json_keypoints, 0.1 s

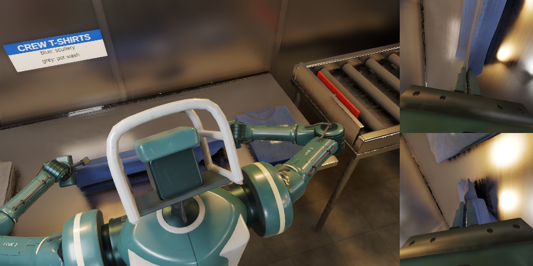R 511 -301 971, 62 -4 -79, -78 5 -62, 4. L 556 328 962, 61 -4 -79, -79 6 -61, 4. Base. Camera -301 43 1925, 66 -19 -72, -31 -95 -4
{"right": {"points": [437.3, -296.3, 1065.6, 521.0, -301.5, 978.8, 501.9, -300.2, 963.8]}, "left": {"points": [483.0, 332.9, 1056.8, 546.2, 328.2, 954.1, 565.4, 326.8, 968.9]}, "base": [0.0, 0.0, 0.000]}

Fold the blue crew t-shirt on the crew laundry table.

{"right": {"points": [422.2, -295.7, 1059.6, 506.5, -302.3, 973.4, 485.9, -300.6, 957.2]}, "left": {"points": [477.8, 334.9, 1048.8, 542.5, 329.0, 947.4, 558.3, 327.5, 959.6]}, "base": [-0.2, -0.1, 0.000]}
